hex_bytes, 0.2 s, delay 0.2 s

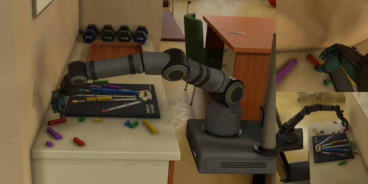R -258 612 1387, -4 100 6, -59 -7 80, 29, tips 13 19 105, 17 60 105, 3 60 106. Base. Camera 658, 1 35 94, 100 -4 0

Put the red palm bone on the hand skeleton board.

7F883F866800800800B06800800800800800800800800800800800800
